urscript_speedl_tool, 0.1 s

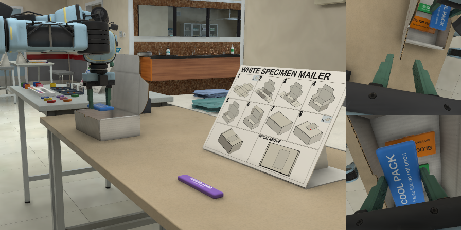R -275 222 1482, 0 100 0, 83 0 56, 57. L -279 77 1684, 16 94 -30, -83 -4 -56, 35. Base. Camera 331, 0 17 98, 100 0 0

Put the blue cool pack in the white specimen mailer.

speedl(in_tool([0.050, 0.000, 0.081, 0.00, 0.00, 0.00]), a=5) # right
rq_move(131) # right
speedl(in_tool([0.000, 0.000, 0.000, 0.00, 0.00, 0.00]), a=5) # left
rq_move(173) # left
set_base([0.000, 0.000, 0.00])
